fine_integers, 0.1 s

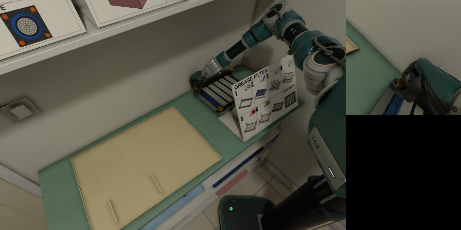R 363 -620 905, 0 0 -100, 75 -66 0, 21, tips 15 22 125, 15 72 125, 6 44 74, -10 40 66, -21 39 59. Base. Camera 416 225 1649, 8 -65 -76, -100 -4 -7
36337,-62024,90486,-28616,-12896,48,2143,1473,2154,12462,1518,7234,12532,619,4359,7426,-967,4038,6614,-2144,3889,5929,0,0,0

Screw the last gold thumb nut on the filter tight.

36337,-61951,90406,-28615,-12888,47,2104,1494,2098,12417,1496,7227,12557,614,4382,7385,-968,4042,6628,-2131,3888,5933,4,10,-1
